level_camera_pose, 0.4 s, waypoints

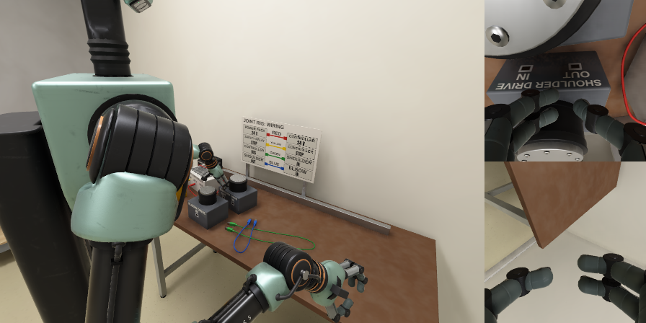R 271 481 380, 76 61 23, 45 -75 49, 23, tips 0 -20 129, 12 19 131, -12 20 131. L -85 579 1086, 33 89 30, -61 -4 79, 15, tips 0 17 143, 12 -14 145, -12 -15 145. Base. Camera 717, 1 38 93, 100 -2 0
R568620345576561523545425549023t500500500i500500500m500500500 L479645522533589530439496579015t500500500i500500500m500500500 B500500500

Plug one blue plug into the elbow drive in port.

L479651522532591528435500576022t500503501i500495501m500496501
